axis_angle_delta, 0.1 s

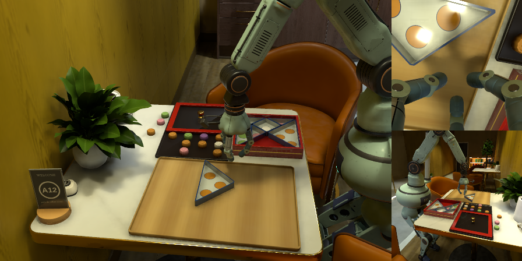R 364 169 832, -1 -2 -100, -17 -99 2, 28, tips 0 -22 146, 19 11 146, -19 11 146. Base. Camera 153 1219 1538, 26 -82 -50, -96 -29 -2

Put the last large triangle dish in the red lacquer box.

position: 0.7 1.2 0.0; rotation: 0.03 -0.06 -1.00 8.6; gripper: 2.8; thumb: 0.0 0.0 0.0; index: 0.0 0.0 0.0; middle: 0.0 0.0 0.0
